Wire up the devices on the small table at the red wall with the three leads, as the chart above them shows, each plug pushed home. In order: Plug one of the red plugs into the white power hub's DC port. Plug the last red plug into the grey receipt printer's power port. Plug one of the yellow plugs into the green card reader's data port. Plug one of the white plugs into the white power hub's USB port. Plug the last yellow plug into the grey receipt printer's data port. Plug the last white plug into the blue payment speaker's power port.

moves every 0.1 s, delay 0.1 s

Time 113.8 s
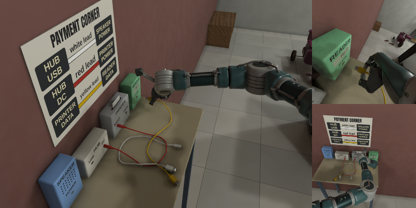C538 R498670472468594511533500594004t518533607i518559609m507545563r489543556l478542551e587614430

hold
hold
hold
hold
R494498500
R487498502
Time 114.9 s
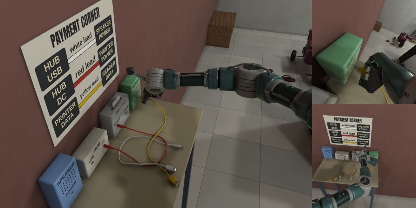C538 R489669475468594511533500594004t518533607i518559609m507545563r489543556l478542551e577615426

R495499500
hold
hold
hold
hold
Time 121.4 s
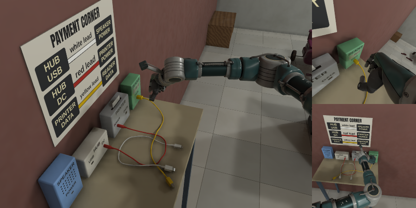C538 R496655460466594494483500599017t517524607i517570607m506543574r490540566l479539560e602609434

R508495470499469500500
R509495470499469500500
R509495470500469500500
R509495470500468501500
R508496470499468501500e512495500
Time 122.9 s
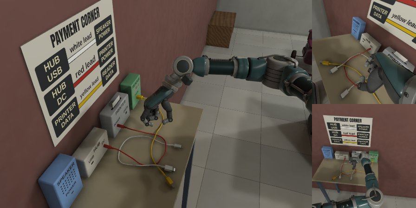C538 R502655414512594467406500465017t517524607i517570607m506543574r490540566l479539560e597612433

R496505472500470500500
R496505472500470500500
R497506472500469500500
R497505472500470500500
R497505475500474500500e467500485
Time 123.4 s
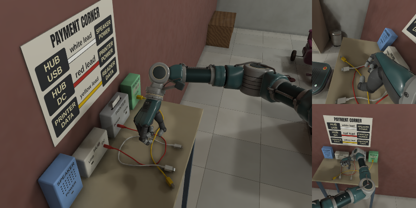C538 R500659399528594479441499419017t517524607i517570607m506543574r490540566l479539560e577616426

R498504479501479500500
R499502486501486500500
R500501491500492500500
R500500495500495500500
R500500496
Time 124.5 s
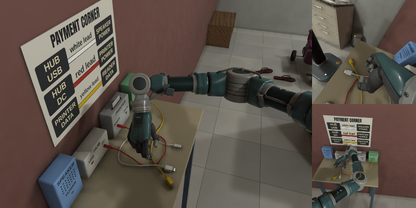C538 R499661391533594489469500405017t517524607i517570607m506543574r490540566l479539560e568616421

R516512494500496500500
R523520492501493500500
R525524492501492501500
R520526493500494500500
R511523496500497500500
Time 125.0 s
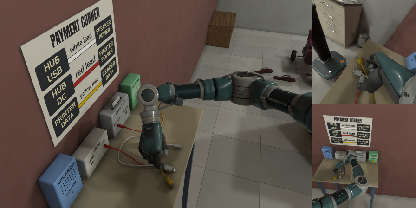C538 R509672388533594493480500402017t517524607i517570607m506543574r490540566l479539560e575621423

R504518498500498500500
R501512498
R501507498
R501503499
R501501499
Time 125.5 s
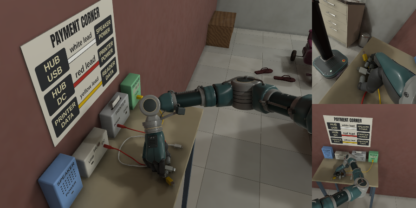C538 R510678388533594493481500402017t517524607i517569607m506543574r490540566l479539560e575624423

Ri500499501e498498500
hold
hold
hold
hold
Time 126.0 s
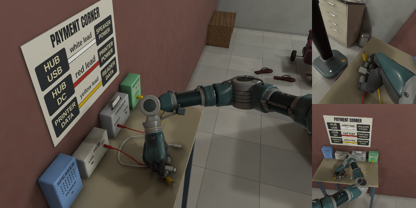C538 R510678388533594493481500402017t517524607i517569608m506543574r490540566l479539560e575624423

R501500498
hold
Ri499500500
R500500498i499501499
hold
hold
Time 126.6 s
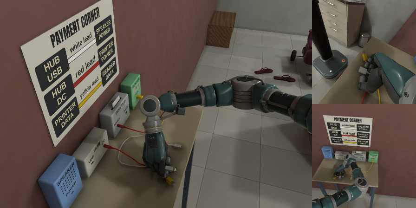C538 R510678388533594493481500402017t517524607i517569607m506543574r490540566l479539560e575624423

hold
Rt500503500i500498501
Rt501505500i501496501
Ri501495501
R501500499i501495500
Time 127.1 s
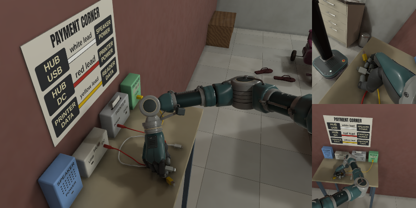C538 R510678388533594493481500402011t517528607i518566608m506543574r490540566l479539560e575624423

Rt500502500i500494500
Ri500494500
Rt500502500i501494500
Rt500503499i501494499
Rt500503498i501495497
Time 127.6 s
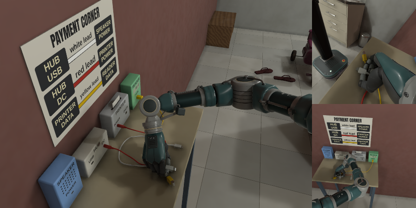C538 R510678388533594493481500402006t518531607i518560609m506543574r490540566l479539560e575624423

Rt501512494i502488493m500500498r500500497l500500498
Rt502519490i504481488m500500497l501500497
Rt502521488i504479486m500500497r500500497
Rt503522487m500500497r500500497l501501497
R501499498i505478485m500500497r500500497
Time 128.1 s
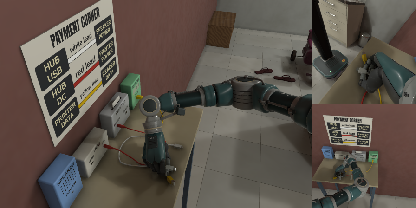C538 R510678388533594493481500402004t518532607i519559609m506543571r490540563l479539557e575624423

R501491498m500500497r500500497l500500498
R500481498500502500500m500500497r500500497l500500498
R497470496500507500500
R494463493500513500500t502522486m500500497r500501497l500501498
R491470490500521500500e511487509
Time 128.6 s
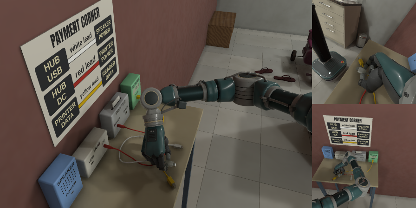C538 R509666386533594490471500404004t519532607i518559609m506543566r490540559l479540553e577620425

R488481487500527500500
R487489487500530500500m500501498r500501499l500501498
R486492487500530500500
R486494486500530500500
R486495485500531501500m500501499r499501499
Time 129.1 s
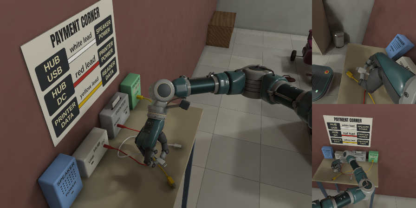C538 R501660379523594475426501433005t519532607i518559609m506544563r490542557l478541551e585617429

R487494485500531501500
R487493485500531501500e506490504
R486494485500531500500
R486494484500531500500
R487494484500531500500
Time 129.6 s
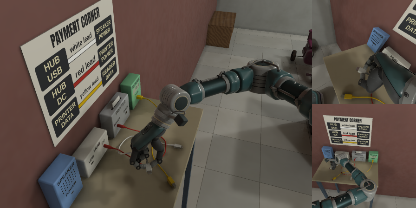C538 R492657371505594467401500485005t519532607i518559609m506545563r490542556l478541551e587613430

R488495486500531500500
R488496490500531500500
R488499494500531501500
R488501499500531501500
R489503503500531500500
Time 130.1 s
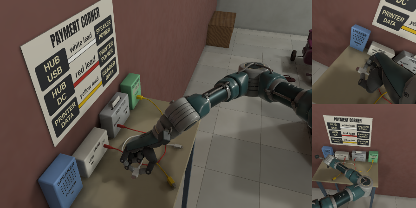C538 R485655368485594469409500542005t519532607i518559609m506545563r490542556l478541551e578615427

R490505505500531500500e478507487
R491507506501531500500e477506486
R491507507501531499500e475509483
R490507507500531499500e474509481
R490506507500531500500e474508479
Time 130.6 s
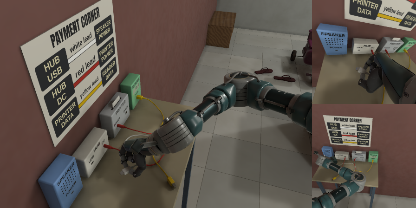C538 R478659372471594481447500585005t519532607i518559609m506545563r490542556l478541551e565619418

R490506507501531500500e474508477
R490506506501531499500e474508475
R490507506500530499500e474507473
R489507506500530500500e476507473
R488508507501529500500e477506471
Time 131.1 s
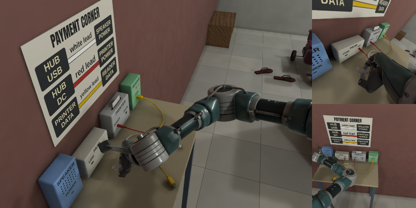C538 R472662377465594500502501600005t519532607i518559609m506545563r490542556l478541551e551624405

R486511507501525499500
R485515506500520500500
R489514505500512500500
R493510503501505500500
R496505501
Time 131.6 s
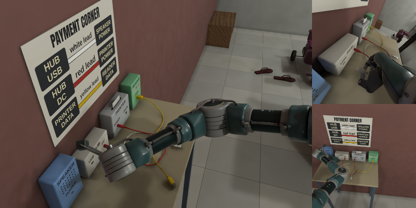C538 R466669381468594511533500594005t519532607i518559609m506545563r490542556l478541551e544626393

R498503499
R499501499
hold
hold
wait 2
R493498502499500500500
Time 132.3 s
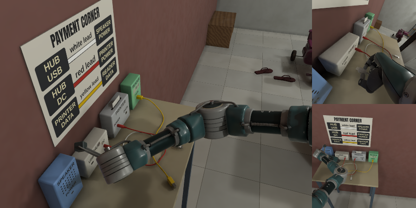C538 R465670382468594512533500594005t519532607i518559609m506545563r490542556l478541551e543627393

R485498504499499499500
R482498504
R483498504
R487498503
R492499502500500500500
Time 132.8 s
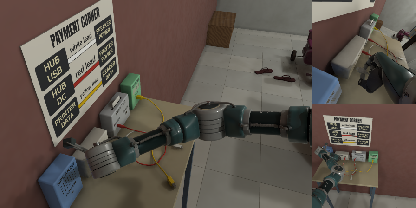C538 R456669384469595510532500595005t519532607i518559609m506545563r490542556l478541551e539624388

R494499501
R496499501
R496499501
hold
R497499500
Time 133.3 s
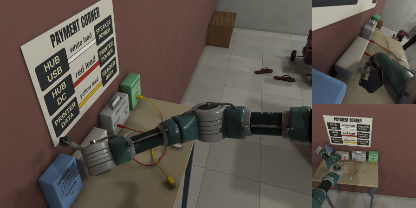C538 R455669385469595510532500595005t517533607i518560609m506545563r490542556l478541551e538623386

hold
hold
hold
hold
hold
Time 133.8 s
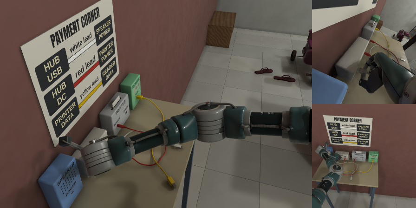C538 R455669385469595510532500595005t517533607i518560609m506545563r490542556l478541551e538623386

hold
hold
hold
hold
hold
hold
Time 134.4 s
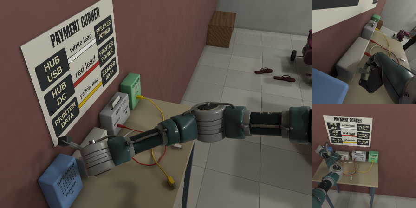C538 R454669385469595510532500595005t517533607i518559609m506545563r490542556l478541551e538623386

hold
R503500498
R507500497
R507500497
Re500497502
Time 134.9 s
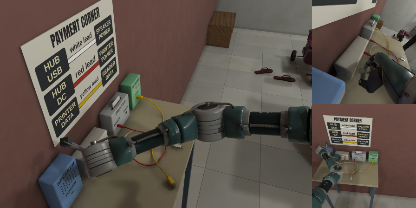C538 R456669385469595510532500595005t518533607i518559609m506545563r490542556l478541551e539624388

R502499500
R501499501
R500500501
R499499500
R498499499
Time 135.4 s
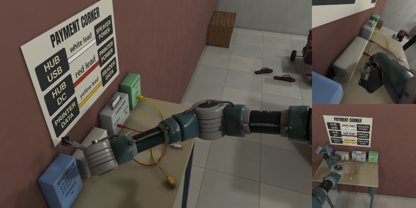C538 R456669386469595510532500595005t518532607i518559609m506545563r490542556l478541551e539623388

R498499499
R498499500
R498499500
hold
hold
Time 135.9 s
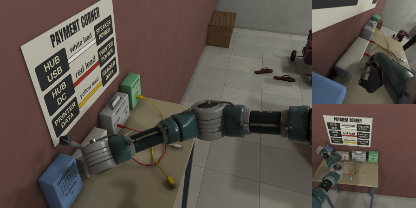C538 R455669386469595510532500595005t518532607i518560609m506545563r490542556l478541551e539622387

hold
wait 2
R499500499
R496499499500501500500
R495499499
R494499499500501500500
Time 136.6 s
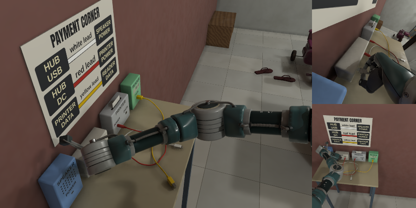C538 R455669386469595510533500594005t517533607i518560610m506545563r490542556l478541551e538622386

R494500499500502500500
R494499499t506521487i506477483r500501500l500501500
R495499499500501501500
R496500499
hold
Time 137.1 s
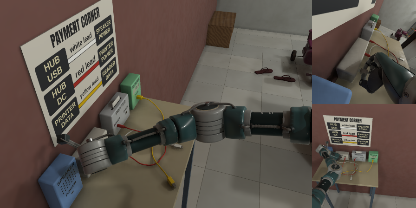C538 R454669386469595511536501593005t517533607i518560610m506545563r490543556l478542551e537622384

R497501499t503522486
hold
hold
R497500500
hold
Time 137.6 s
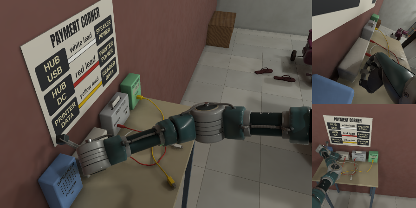C538 R453669386469595511536501593005t517533607i518560610m506545563r490543556l478542551e537622384

hold
hold
hold
R496500500
R495499500
hold
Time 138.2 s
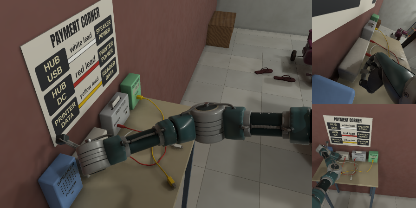C538 R453669386470595511536501593005t516533607i518560610m506545563r490543556l478542551e536621383

hold
R498499501
R498500501
R498500501
R497501501
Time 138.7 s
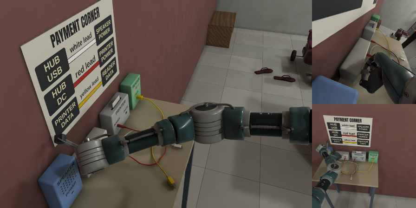C538 R452669386470595511535501593005t515533607i518560610m506545562r490543556l478542551e536621383

R497501500
R497500500
R496499500
hold
R497499501
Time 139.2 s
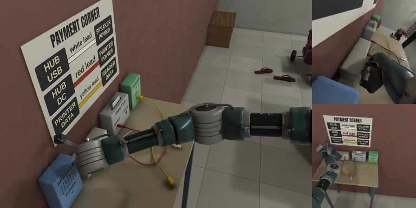C538 R452669386470595511536501593005t515533607i518560610m506545562r490543556l478542551e536621382

hold
hold
hold
hold
hold
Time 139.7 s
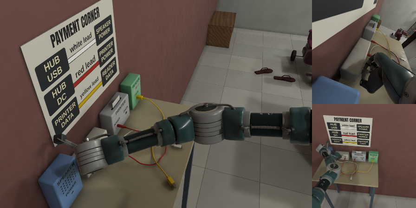C538 R452669386470595511536501593005t515533607i518560610m506545562r490543556l478542551e536621382

R501500499500499500500
R502500499501498501500
R503499499501497501500
R505498498
R504499498500499500500
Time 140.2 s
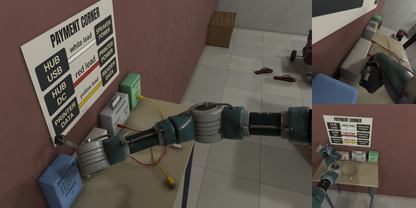C538 R452669386469594510532500595005t516533607i518560610m506545562r490543556l478542551e537622385

hold
hold
hold
hold
hold
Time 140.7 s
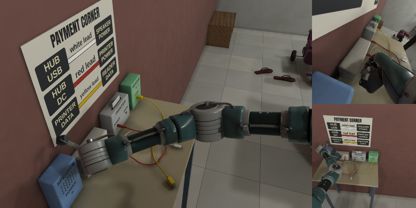C538 R453669386469595510532500595004t517533607i518560610m506545562r490543556l478542551e537622385

hold
hold
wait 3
R499499500
R497500501
R495500501500501500500
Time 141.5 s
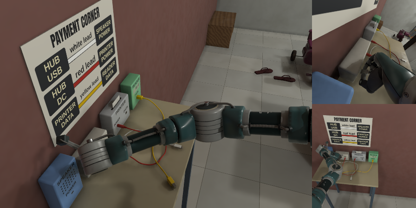C538 R452669386469595510532500595005t517533607i518560610m506545562r490543556l478542551e537622385

R493501501
R493501502500502500500
R495501501
R496500501501501501500
R496500501
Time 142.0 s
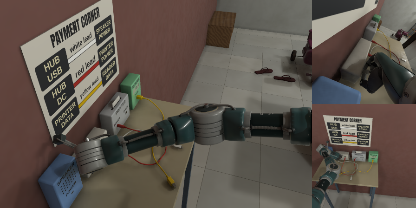C538 R451669387470595511535500594005t515533607i518560610m506546562r490543556l478542551e536621382

R496499501
R496497500
R497496499
R497496499
R497497499
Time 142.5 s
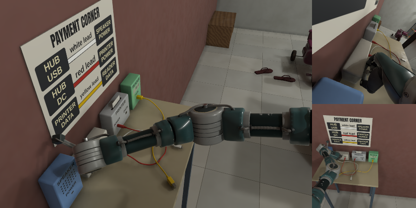C538 R450669387470595511535500594005t515533607i518560610m506546562r490543556l478542551e535621381

hold
R498499500
R497500500
hold
hold
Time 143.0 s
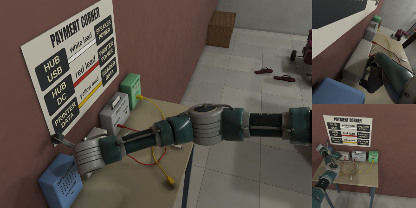C538 R450669387470595511535500594005t516533607i518559610m506545562r490543556l478542551e535621381

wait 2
R498500500
hold
R500500499
R501500499500499500500
R502500499500498500500
